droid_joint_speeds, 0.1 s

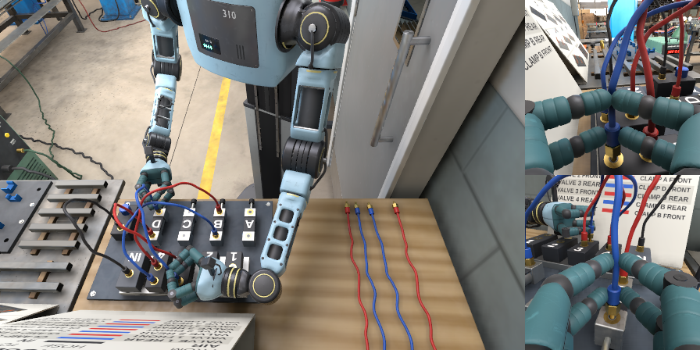R joints -13 26 -30 100 -22 17 121, 448 -42 942, 73 68 0, 68 -73 8, 2, tips 18 -5 132, 19 12 132, -19 13 132, -19 -11 131. L joints 26 8 8 49 95 -80 -16, 579 136 958, 38 -93 -2, -93 -37 -4, 0, tips 19 6 108, 19 -8 109, -19 -12 109, -19 12 109. Torso joints 806. Base. Camera 670 483 1591, -52 -38 -77, -53 84 -6

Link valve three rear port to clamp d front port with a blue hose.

[0.01, -0.03, 0.00, -0.07, 0.00, 0.05, -0.02, 1.00, 0.000, 0.035, -0.035, 0.000, -0.051, -0.065, 0.000, -0.050, -0.060, 0.000, 0.051, -0.060, 0.02, 0.00, 0.00, -0.09, 0.00, -0.01, -0.07, 1.00, 0.000, -0.036, -0.041, 0.000, 0.056, -0.065, 0.000, 0.056, -0.065, 0.000, -0.056, -0.065, 0.000, 0.000, 0.000, 0.00]
